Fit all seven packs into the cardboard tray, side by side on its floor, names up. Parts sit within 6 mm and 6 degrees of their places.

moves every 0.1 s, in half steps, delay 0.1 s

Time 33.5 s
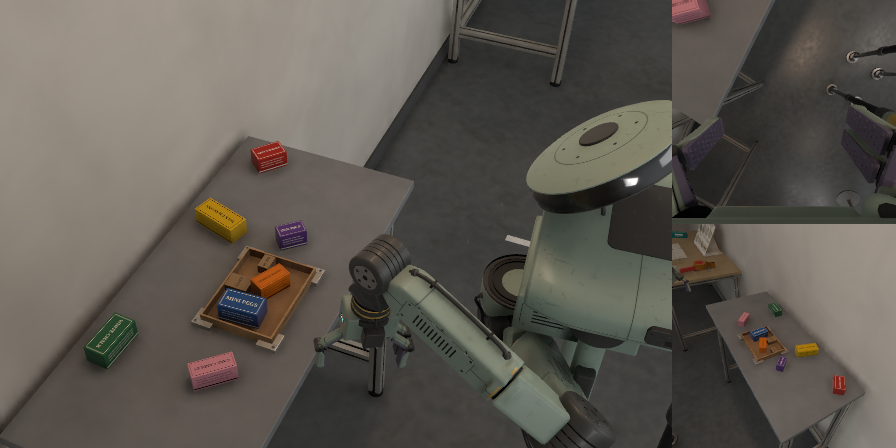C542 R507789482490599508598509516120e580766431

hold
R498500500
R494502500500502502500
R484502501498504506500
R472504504497506512500e496500500
R462504505497510516500e494498500
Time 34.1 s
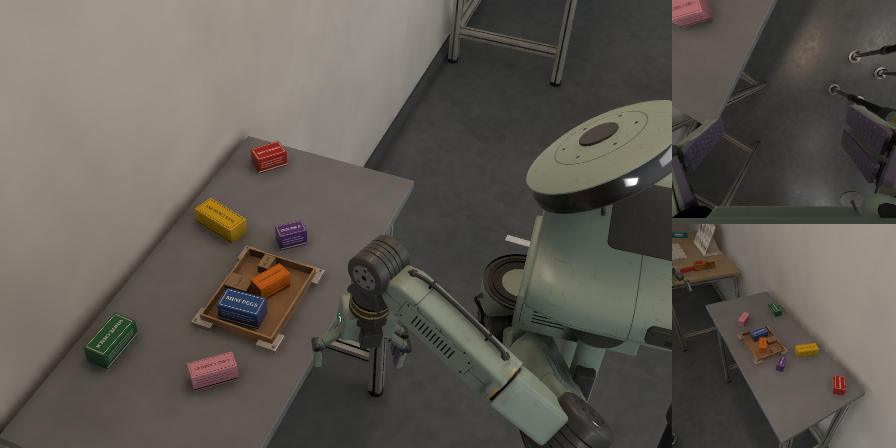C542 R505789483488599507598511515120e580767431

R452504506496514520500e490502499
R439504509494516525500e486504497
R429502512492520531500e484504499
R423496512489524535500e484504499
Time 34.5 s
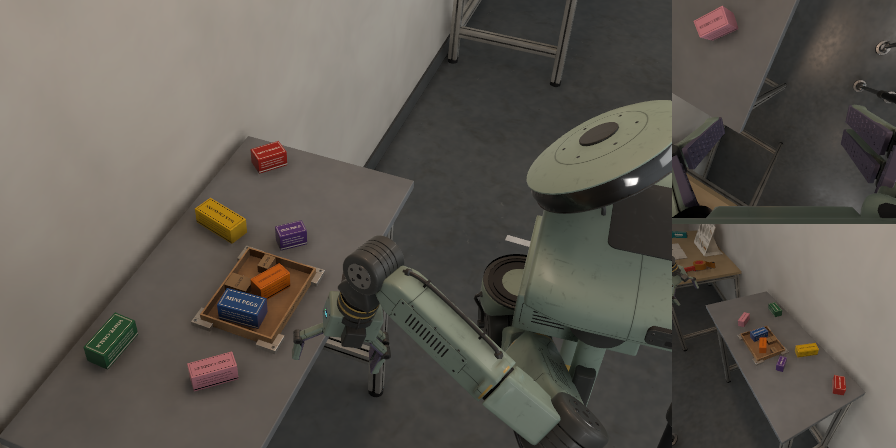C542 R495790484474596506597526505120e577767431

R417490517487528539500e480508498
R408484524483532543500e476506498
R402476530480536548500e474504500
R405468538476540552500e474508500
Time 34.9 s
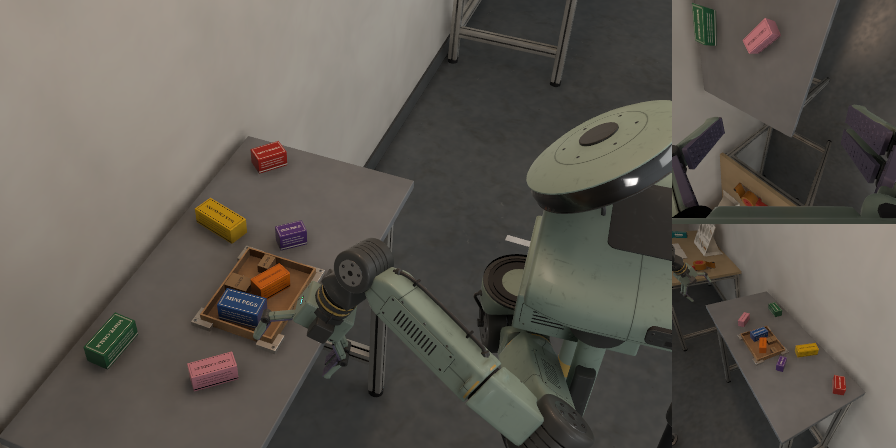C542 R476788488450586504584550481120e572768430

R408458550471546557500e472510500
R411448563465552561500e470508500
R424442578463554561500e468508501
R437434593459556566500e466508503
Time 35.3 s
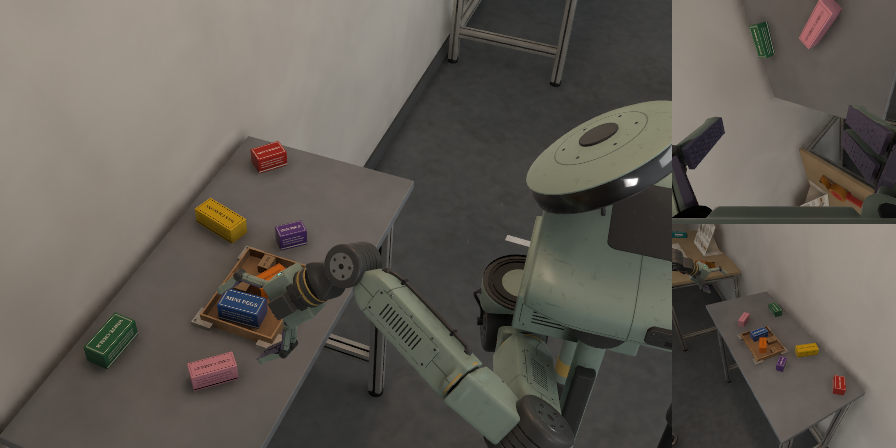C542 R456780498422562510547568445120e565768431

R455430608454560572500e464512503
R480430618452560572500e464514503
R502432628450560574500e462514505
R525438632450558578500e462516505
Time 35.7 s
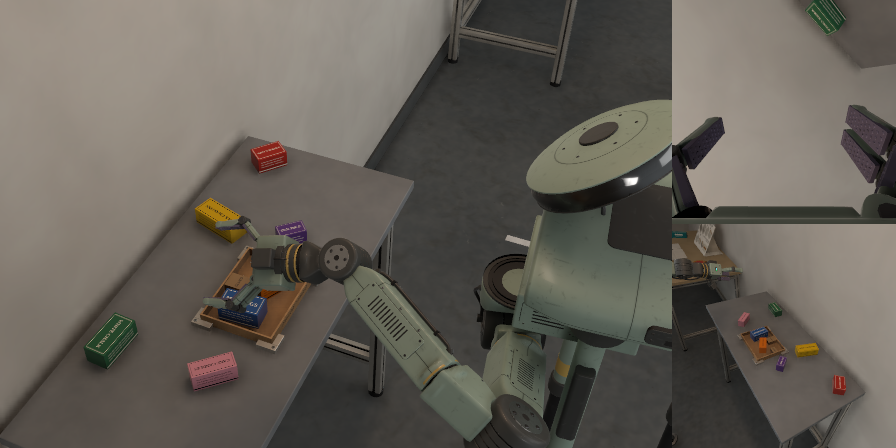C542 R446765520409526533484551416120e557770432

R545444631450556580500e462516505
R562454621452554578500e460516507
R574464614454552578500e460518507
R581476604458546578500e461516509
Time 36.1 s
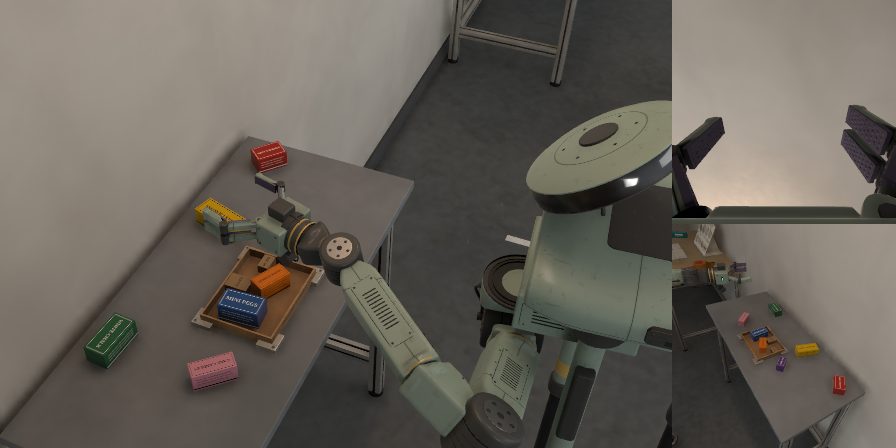C542 R454753548424496565435493424120e549771434

R586490591458544578500
R585504577460540574500
R582518570460538574500
R575532560460536572500e465514513
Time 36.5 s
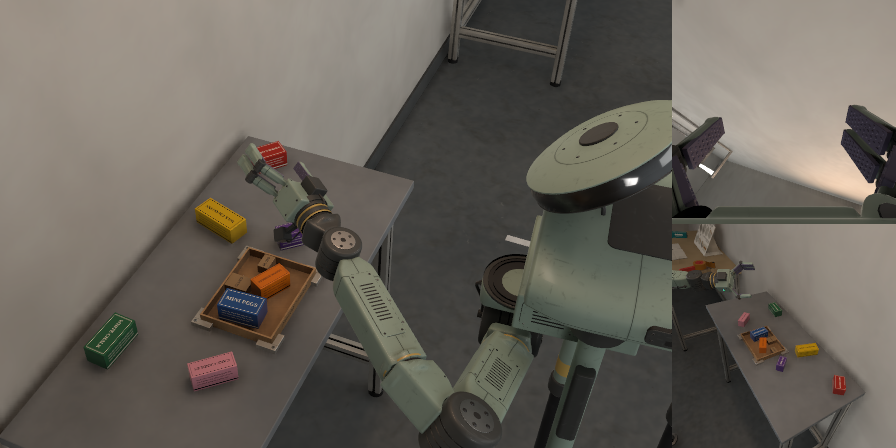C542 R471751569455487588436435458120e541774436

R566546549459532568500e467514513
R555560540459528566500e467512515
R545568530457526566500e467510517
R532574521457524562500e469512515
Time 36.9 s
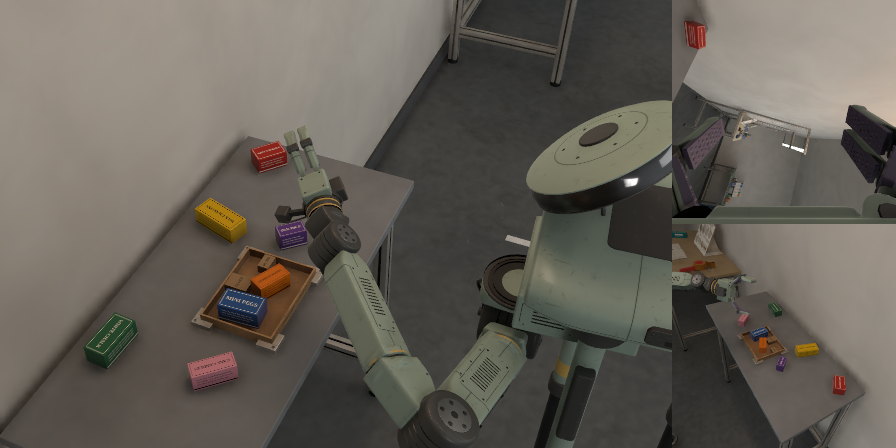C542 R486760580482501598475403496120e534776439

R517578513459522560500e471508516
R505578508459520558500e473504516
R494576500458516556500e475504516
R482570495460512553500e477504516
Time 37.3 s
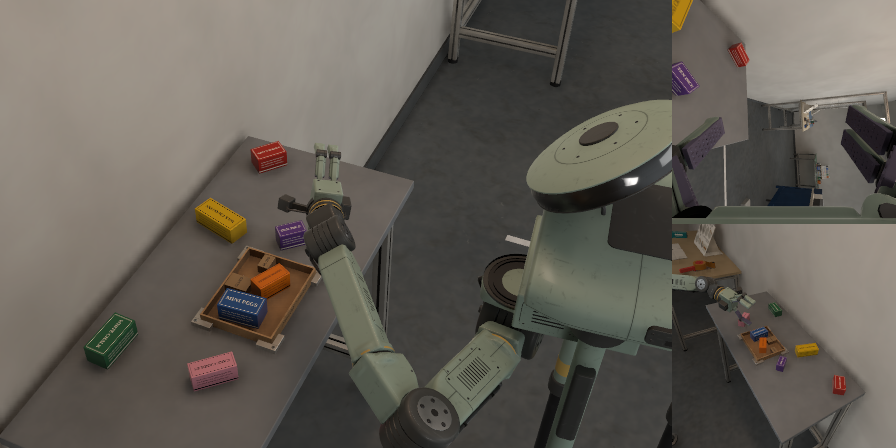C542 R490777584493527596523407528120e527778442

R471566490462510551500e477506516
R465558487464508547500e479504516
R461550485465504543500e481500516
R458542481465502541500e483500513
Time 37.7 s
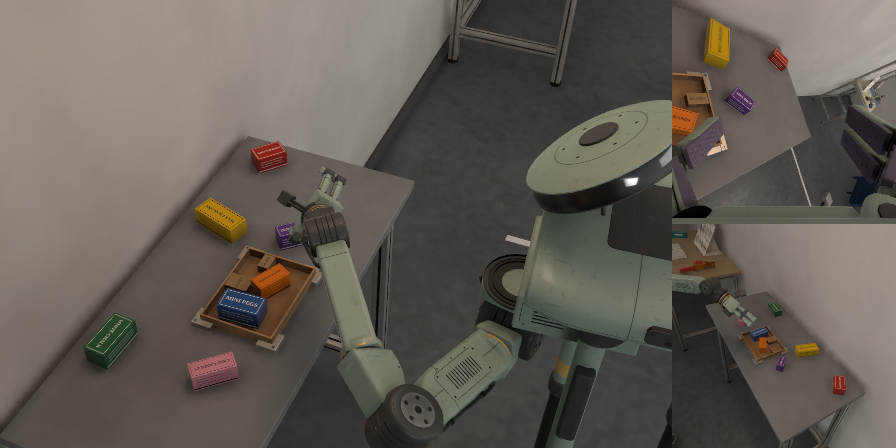C542 R485792582485549586558434548120e522781445

R456534481469502539500e483500515
R456526481473500534500e485502513
R457520483475500532500e487500511
R460514483478498528500e489500511
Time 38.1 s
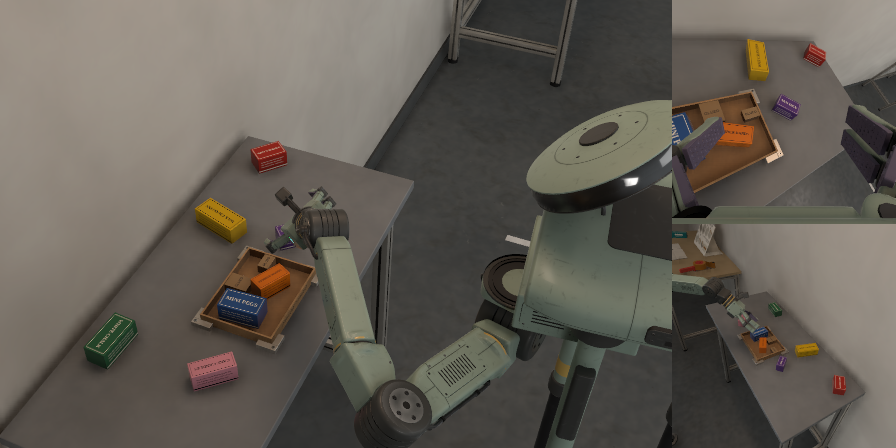C542 R475800578470562573573466559120e518782448

R463510485480498524500e489498511
R469506486484498521500e491500509
R475502488487498517500e494502504
R479502490489498513500e494502504
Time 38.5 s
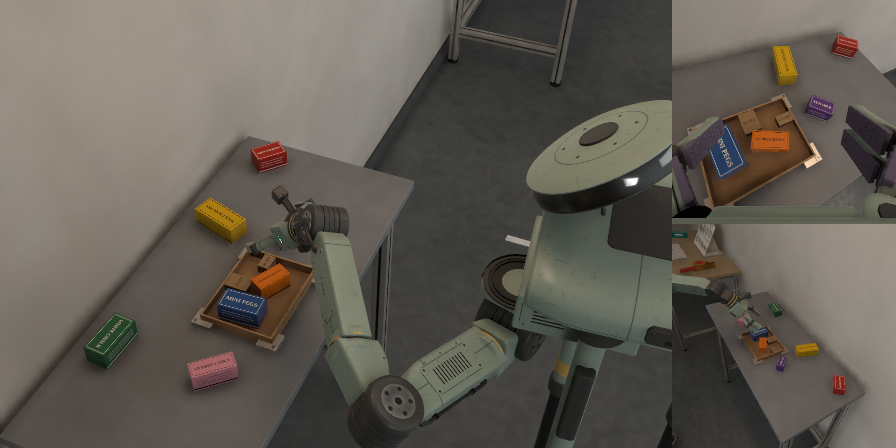C542 R468802575459565564577487562120e516782451

R483500493493498511500e496500504
R490500497497498506500e498498502
Re498500502
hold
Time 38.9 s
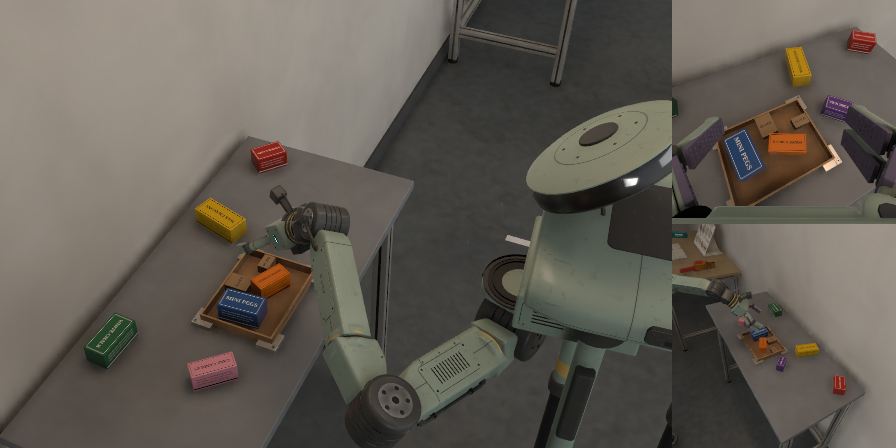C542 R463802572452565559577499564120e515782451

hold
R500522504498500500469
R501544510498502500500
R501562514
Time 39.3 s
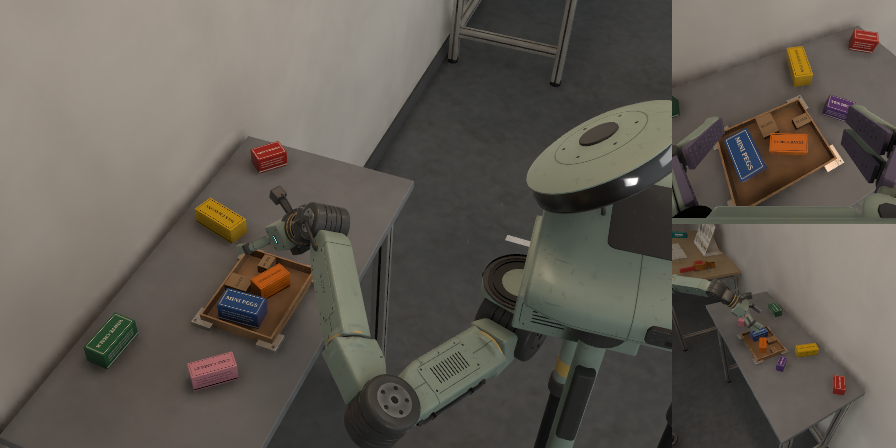C542 R463804573452566558577500564119e515783452

R501574514500502502500
R503572512
R503562508500502500500
R502554504
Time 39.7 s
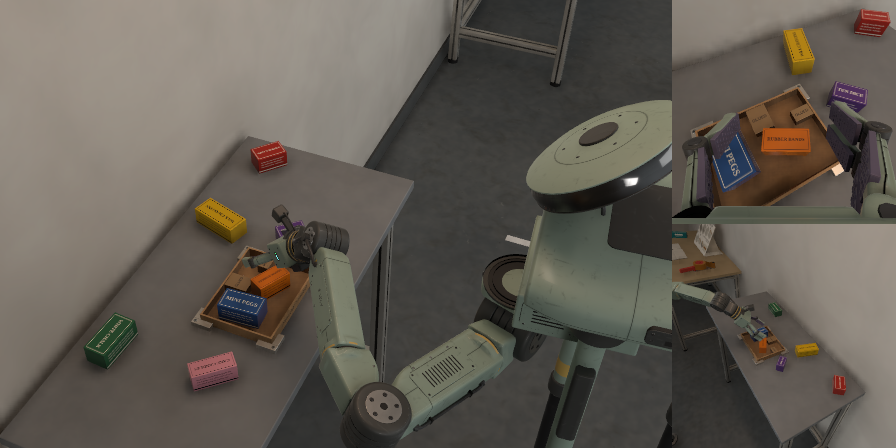C542 R463817575452566558578501563094e512790452

R500544502
R500524502
hold
hold
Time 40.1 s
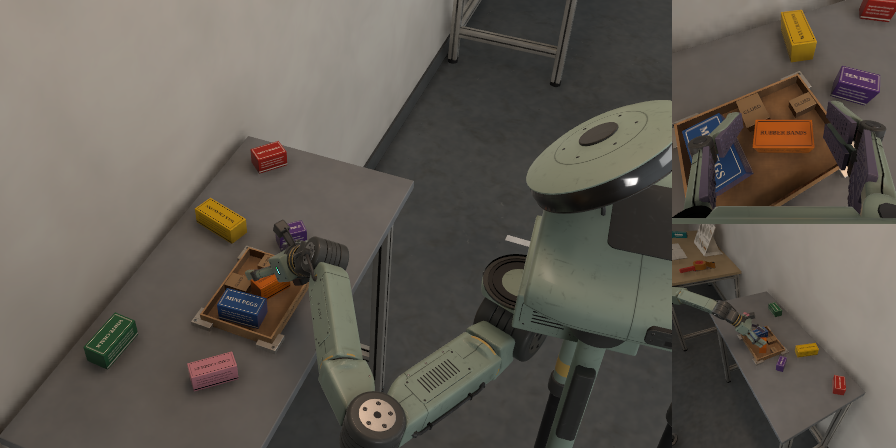C542 R463828576453566559578501562089e511795452

hold
R500516498
R500532498
R500536500
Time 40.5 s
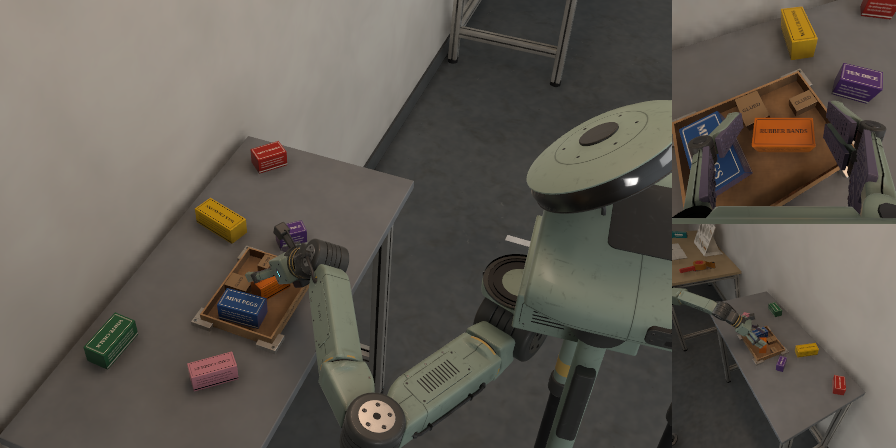C542 R464830576453566559578500562089e511796452

R500532500
R500518500502500500500
hold
hold
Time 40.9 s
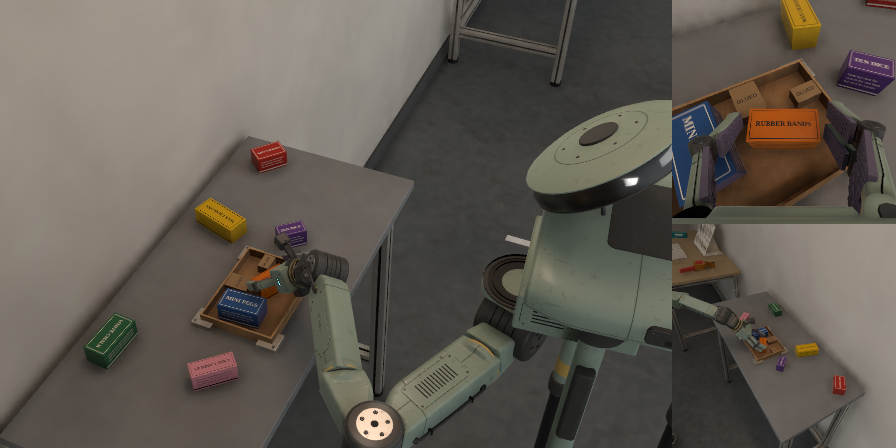C542 R464836576453565559578500562089e512801452

R500500500500500500486
hold
hold
hold
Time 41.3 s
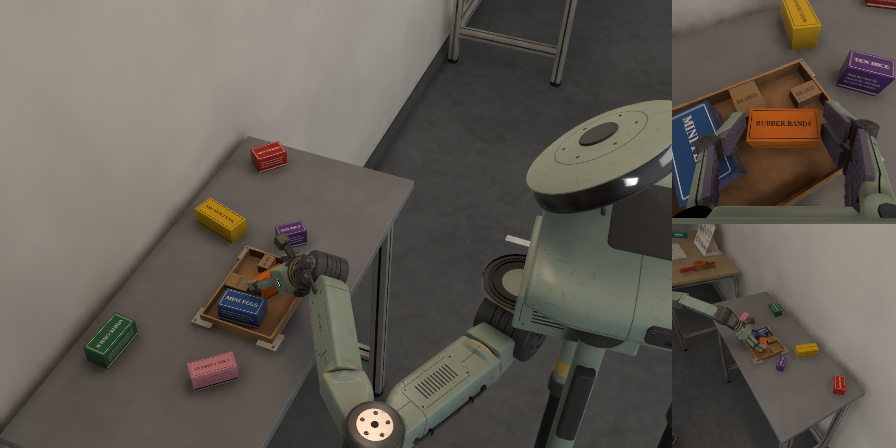C542 R463836576453565559578500563079e512801452

R500498500500500500491
R500484500
R500468500
R500464500498500500490
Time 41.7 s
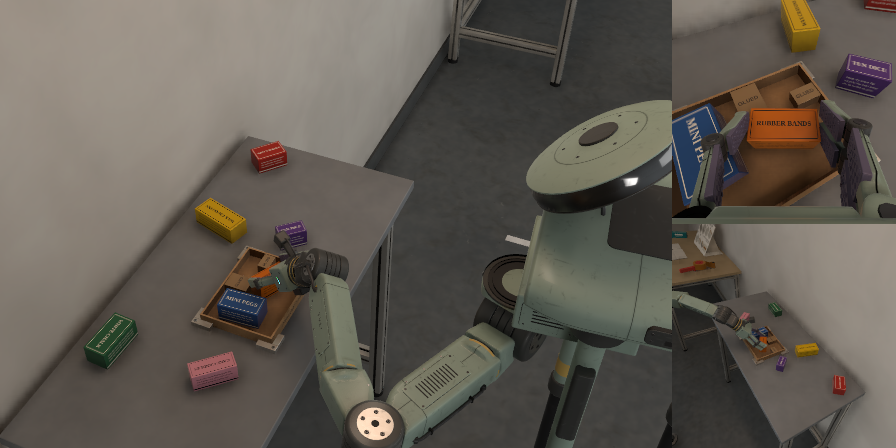C542 R463833576453565559578500563075e512800452

R500468500
R500482500
R500494500502500500504
hold
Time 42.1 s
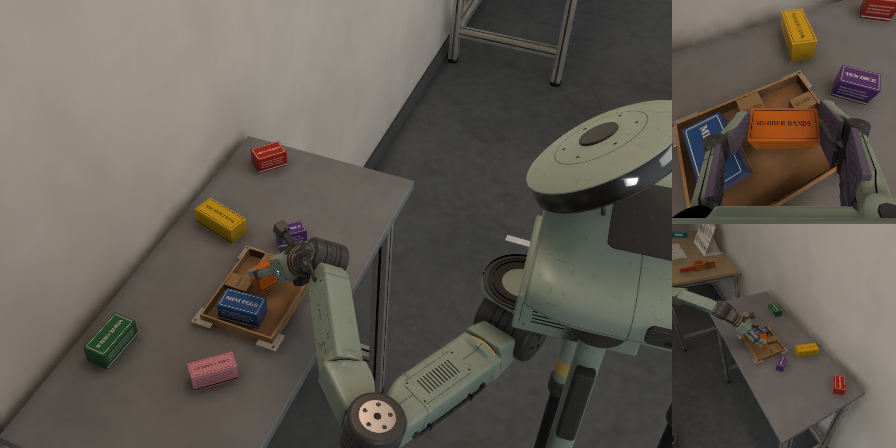C542 R464828576453566559578500563074e512796452

R500500500
hold
hold
R493480509500492500500e489474517
R484462521500482500500e475460534
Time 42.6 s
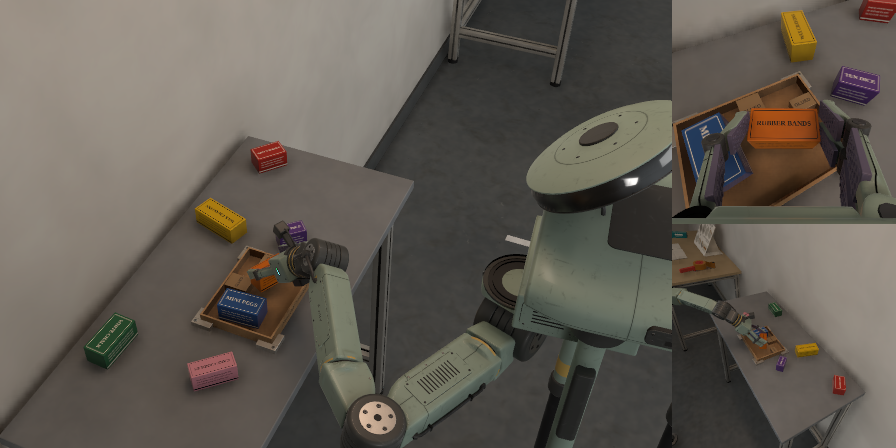C542 R463828576452565559578500563074e512796452

R471468540498466498500
R458486554498452500500
R456502556500450502500
R464516549502456502500
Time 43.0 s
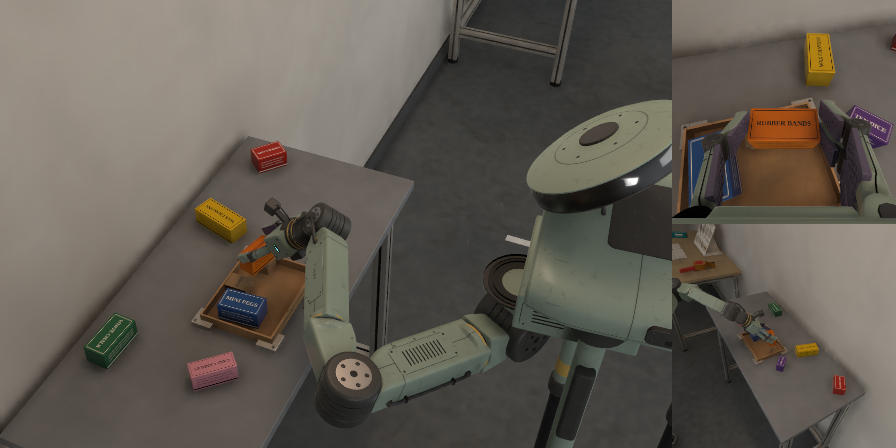C542 R456822586439566543557500582074e502787466

R477528532500470502500
R487534517500484502500
R495524506500494500500
hold
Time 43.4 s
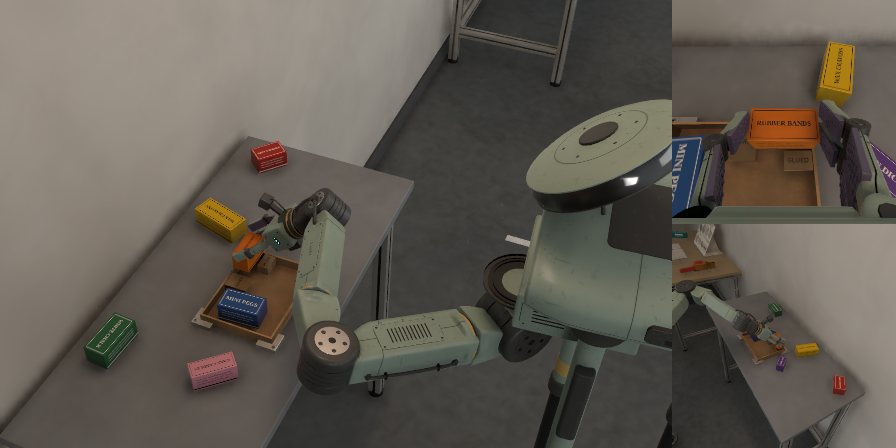C542 R451828592431565531541500591074e494787482

hold
hold
R502504498
R502510498502498502500
R500516498
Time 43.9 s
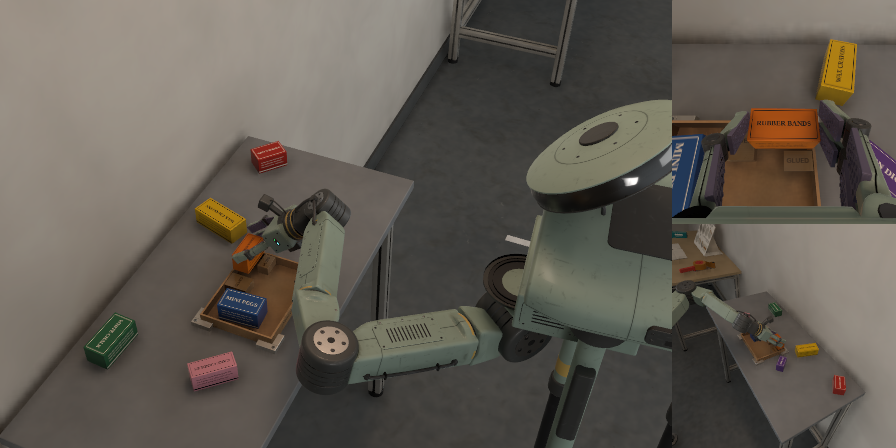C542 R451829592431566531540500591074e494788483

R500520498
R500524500
R500524500
R500518500
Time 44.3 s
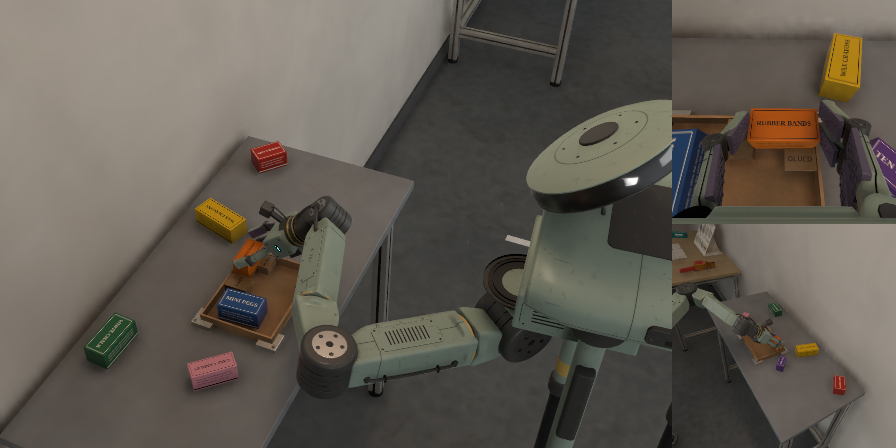C542 R451833591430565530540499592074e493790482

R502512500
hold
R500502500
hold
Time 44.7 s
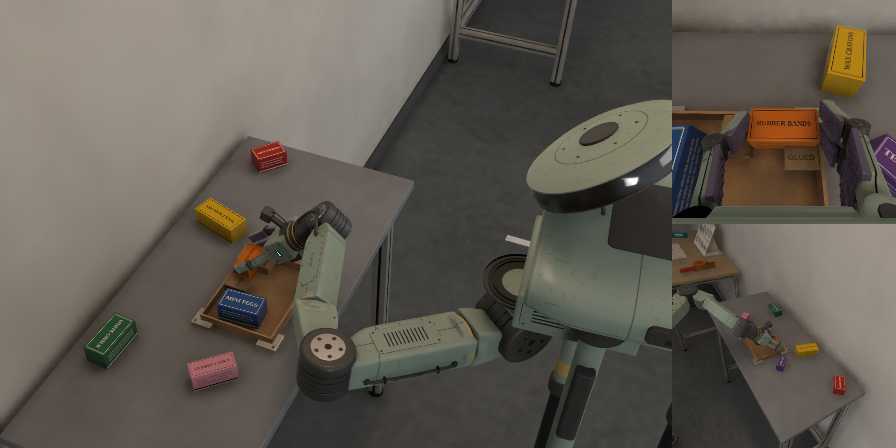C542 R452836591430565530540500592074e493792482

hold
R500502500500500500514
R500502500500500500511
hold
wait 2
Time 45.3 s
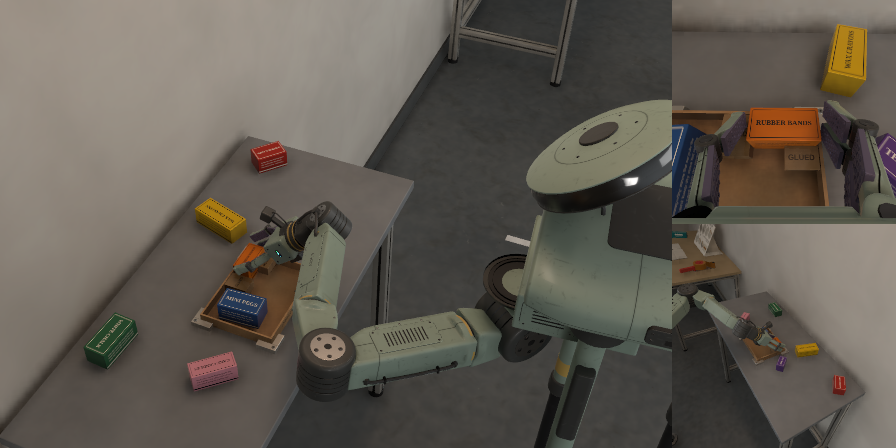C542 R452836591430565530540500592085e493792482

hold
R500484500
R502456502500498500500e502472504
R513440515500486498465e495454537
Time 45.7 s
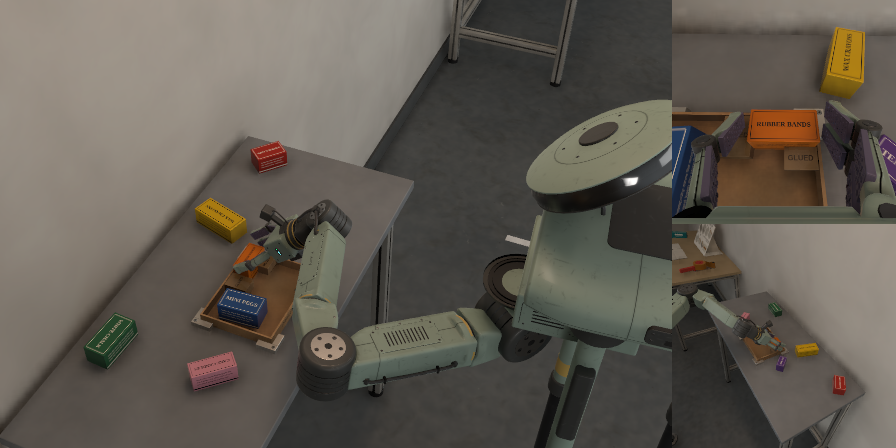C542 R452833591430565530540500592085e493792482

R533444537500468498500
R551462558498452498500
R564482569498440500500
R566500571498438500500e507458688
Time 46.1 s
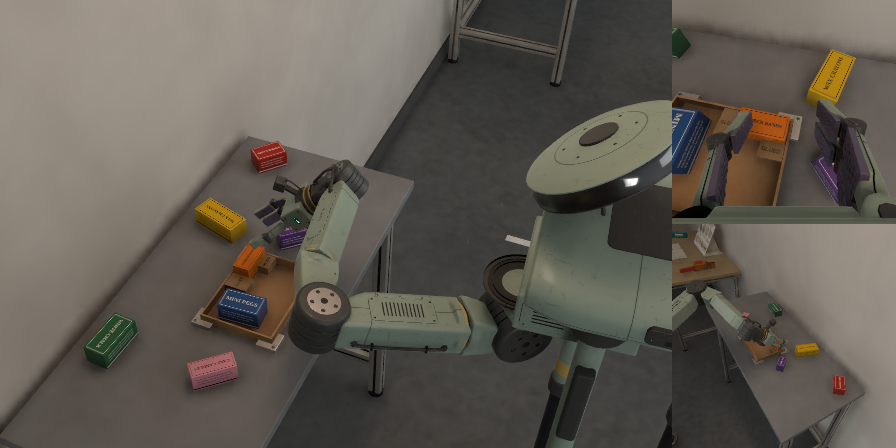C542 R459823600426566511514499599065e490782500

R564510567498440500500e528454676
R557516556500450500500e538466645
R544526543500464500500e535482604
R524524524500478500500e525490564
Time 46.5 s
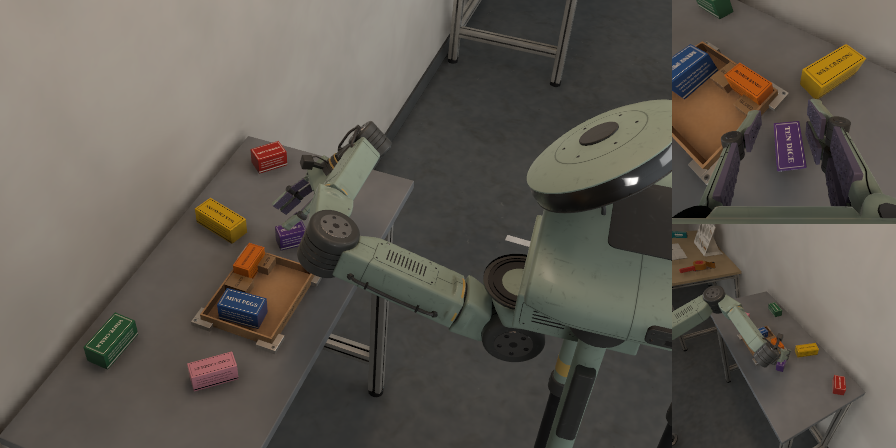C542 R472826614428566480473500596050e494775536

R511512509500490500500
R502502502
hold
hold
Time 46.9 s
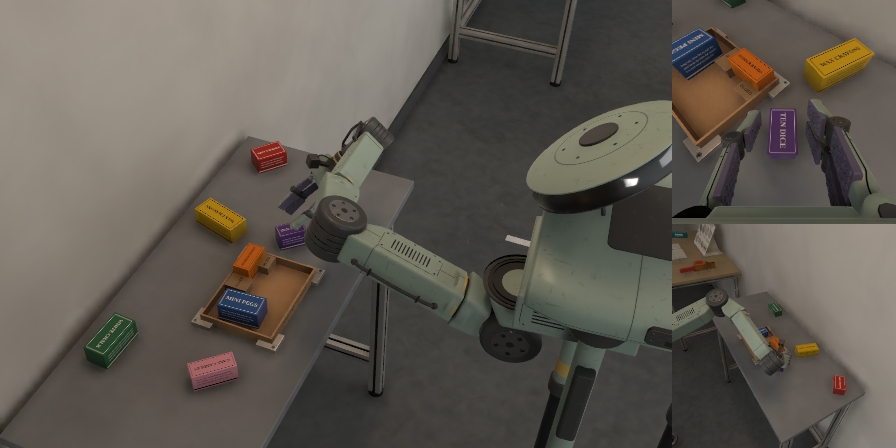C542 R474828616429566474466500594050e497773545

hold
R500520498
R498542498
R498548500
R500544500502502500500e498510504
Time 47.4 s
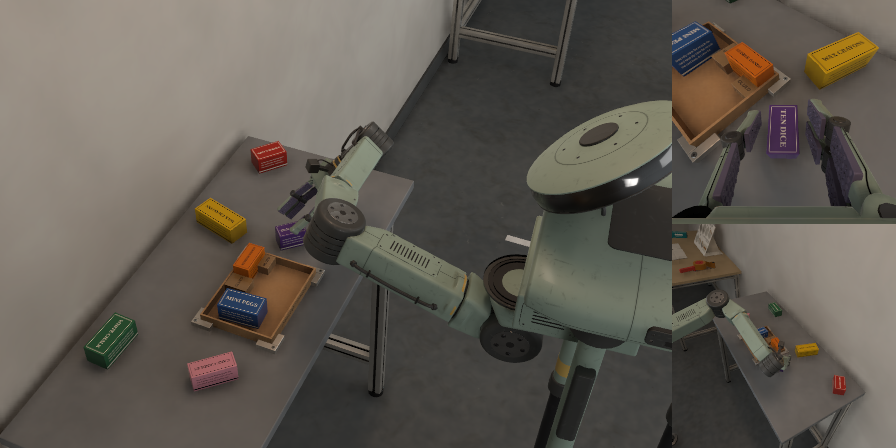C542 R474833616429566474466500594050e497776545

R500526500e502496504
R500506500e502496502
R500500500500500500500
R500500500500500500486
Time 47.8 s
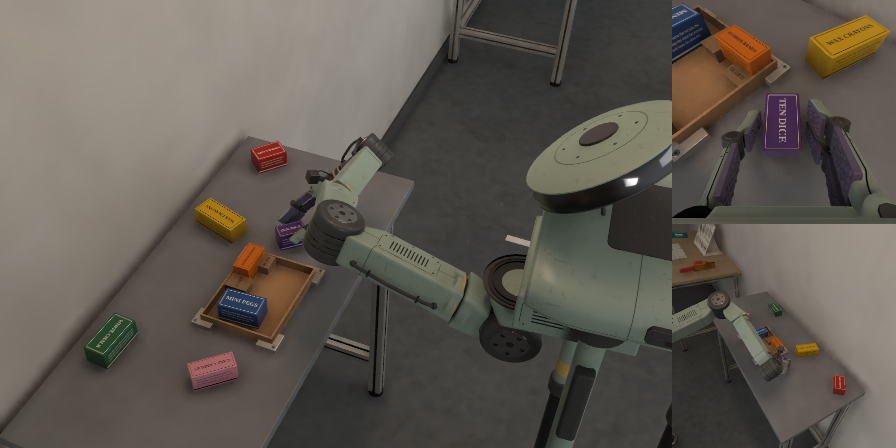C542 R474839616429566475467500594050e497776546

hold
hold
hold
hold
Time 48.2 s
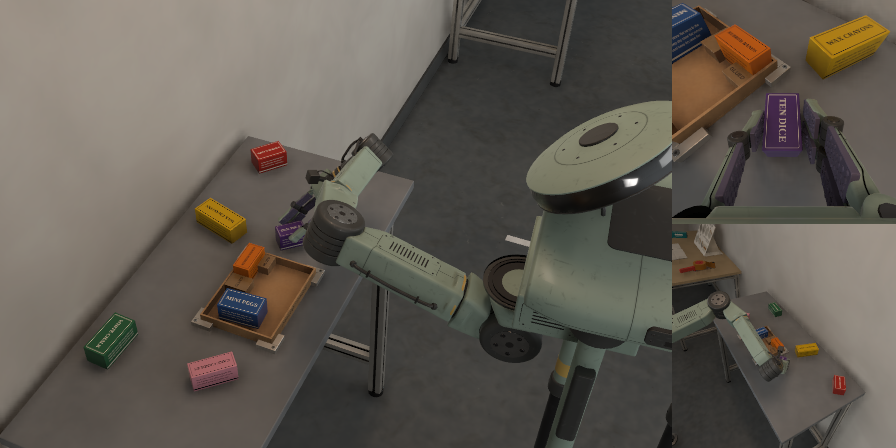C542 R474839616429566475467500594038e497777546

R500500500500500500497
R500496500500500500490
R500480500500500500490
R500460500500500500490
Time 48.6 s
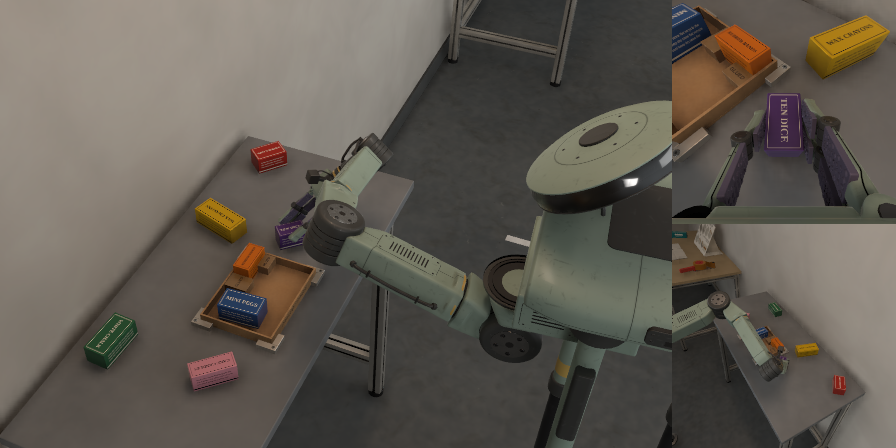C542 R474838616429566475467500594037e497776546

R500452500
R500458500
R500476500
hold
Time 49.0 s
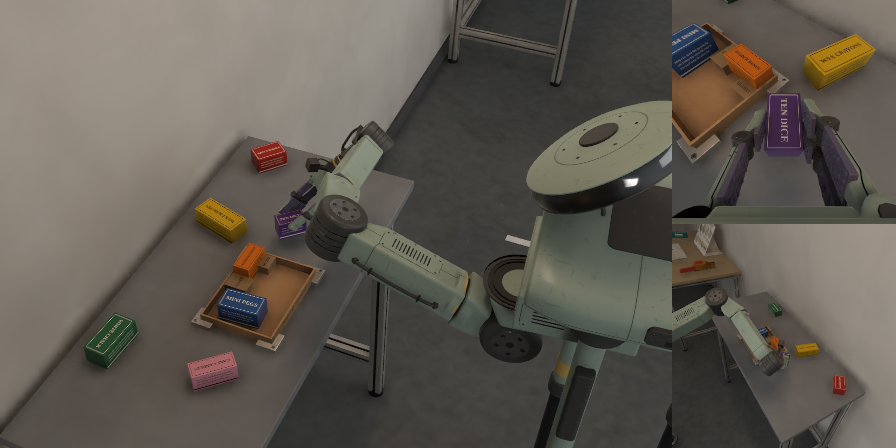C542 R474830616429566476467499594036e498772544

hold
R500500500
R500496498
R495482486500508500500
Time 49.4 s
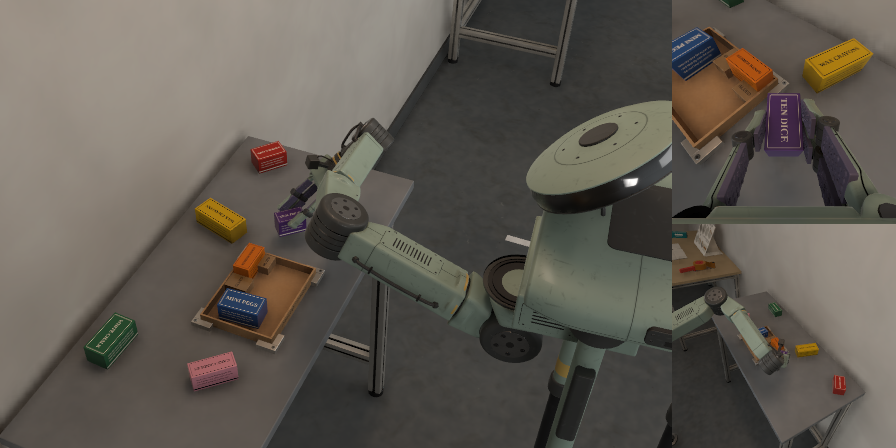C542 R474829616429566475467500594036e498771544

R488468471500518500500
R479468445500534500500
R472478424500548500500e478484351
R467490412500554498500e475518319
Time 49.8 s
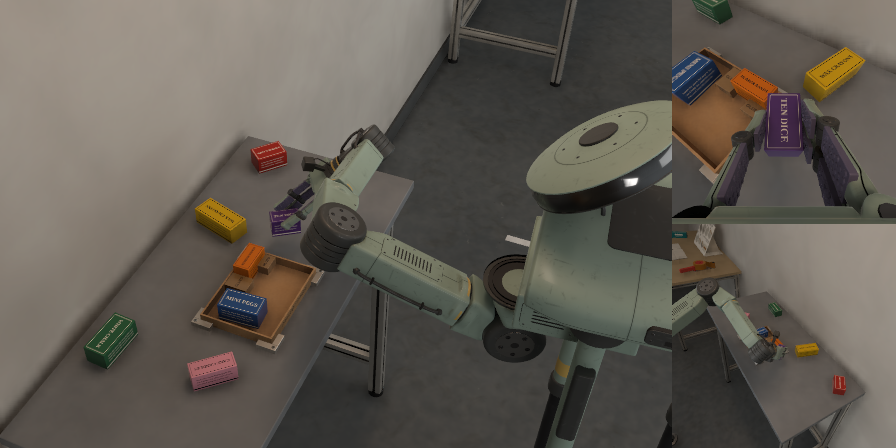C542 R471823607425565490486500599036e496766532

R467500412500554498500e485554311
R469504418500552500500e507554319
R474506428500546502500
R481512445500536502500
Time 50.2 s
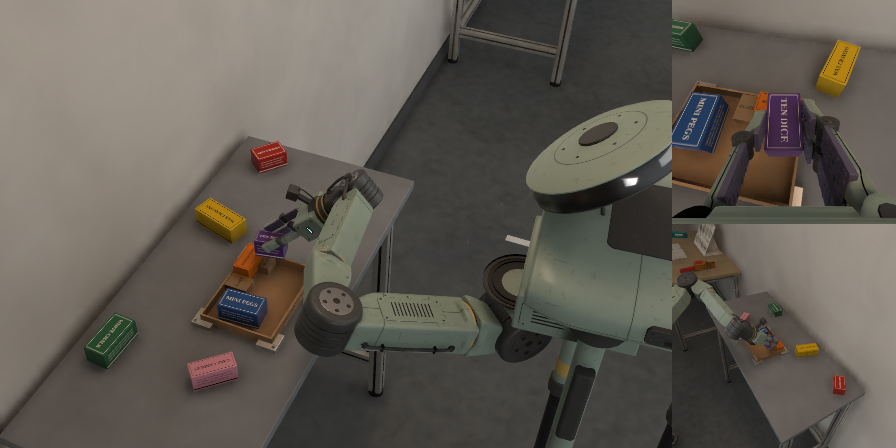C542 R464822588427566520526500597036e494774491

R487518463500524500500
R492514481500512500500
R498504494
hold
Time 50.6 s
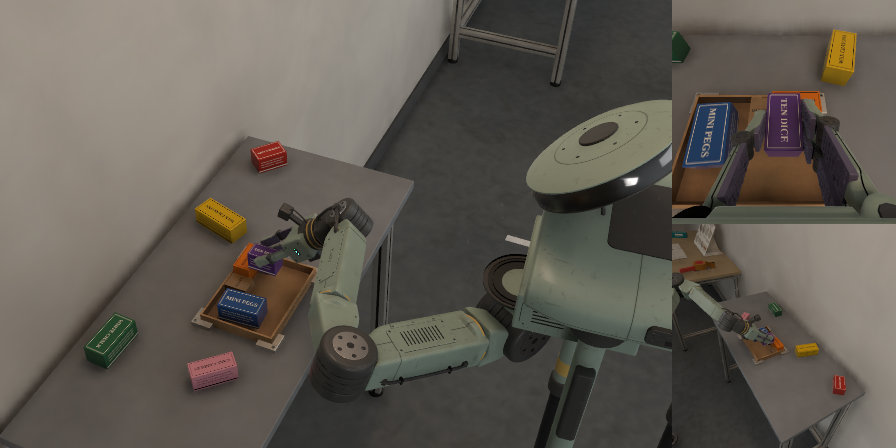C542 R462825581431565531541500591036e500779472

hold
R502504500500500498500
R504508500
R502514500
R500518502
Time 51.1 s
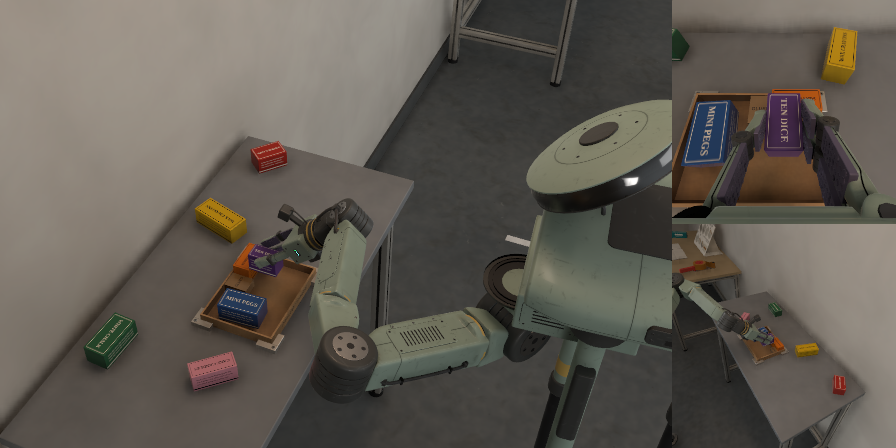C542 R462826581431566531541499591036e500779472

R500524502
R500526500
R500524498
R500524500
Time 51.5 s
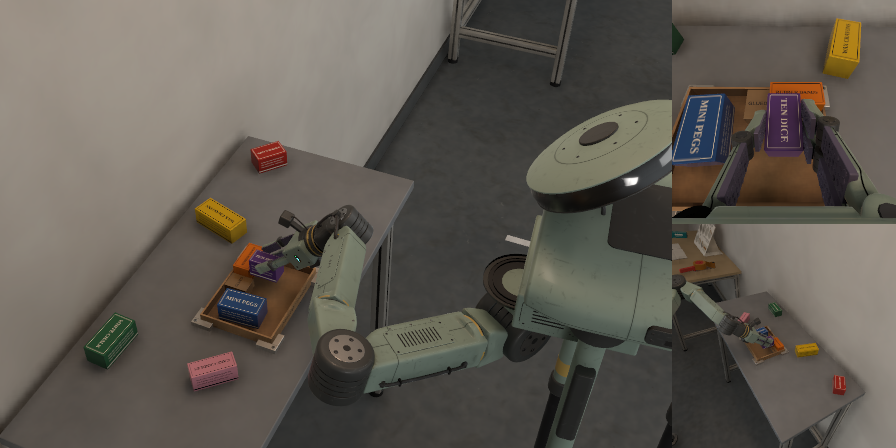C542 R462831582431566531541499591036e499782473

R500524500
R498522500
R498516500
R500512500
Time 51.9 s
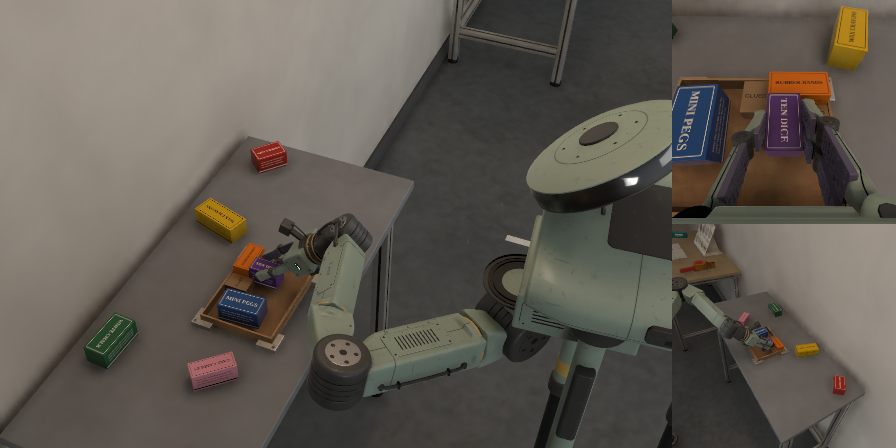C542 R462836582431566531541499591036e498785473

R500506500
hold
hold
R500500500500500498514
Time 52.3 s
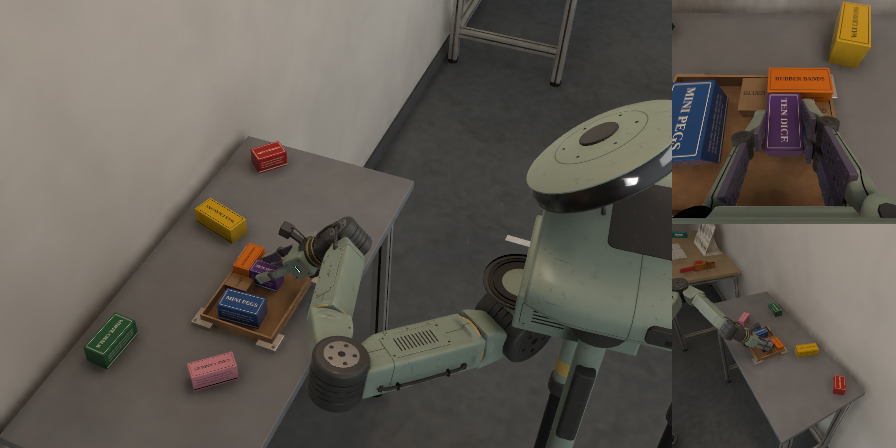C542 R462838582431566531541499591036e498786473

R500500500500500498510
hold
hold
hold
